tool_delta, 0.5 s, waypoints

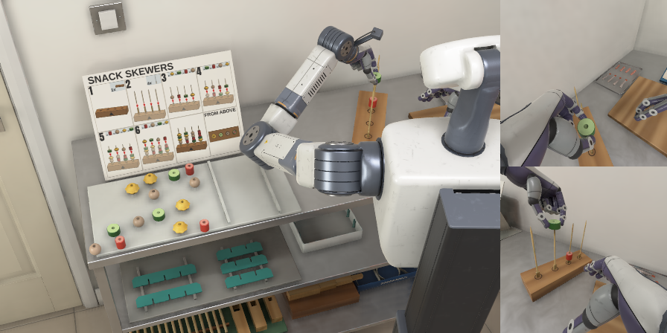R 497 1108 1365, -48 88 -2, -30 -14 94, 96, tips 15 -12 123, 21 106 124, 4 106 125, -13 107 122, -28 104 102. L 337 1038 1442, 49 86 -10, -21 0 -98, 15, tips 15 -26 124, 15 -68 125, 7 -44 65, -10 -42 58, -22 -41 52. Base. Camera 1261, -1 69 72, 100 1 0

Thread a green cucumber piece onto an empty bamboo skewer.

R500500500 L496500507500500499486t501493498i501506499m500500500r500500500l501500500 B500500500
